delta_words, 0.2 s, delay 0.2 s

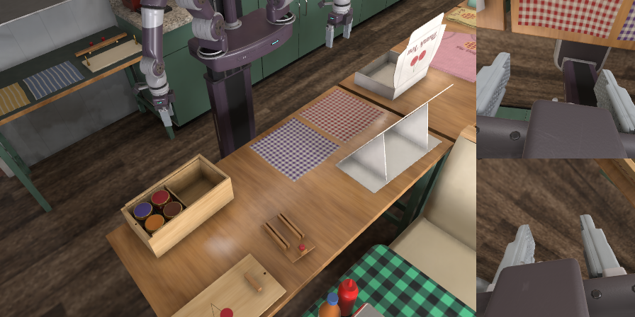R -351 826 1048, 0 100 0, 5 0 -100, 52. L 341 760 1396, 0 100 0, -79 0 -61, 94. Base. Camera 1092, -7 71 70, 99 10 0

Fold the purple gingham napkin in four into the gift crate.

R right 50 down 3 ccw 4 open 2 L left 15 down 10 near 27 cw 8 close 5 B500500500
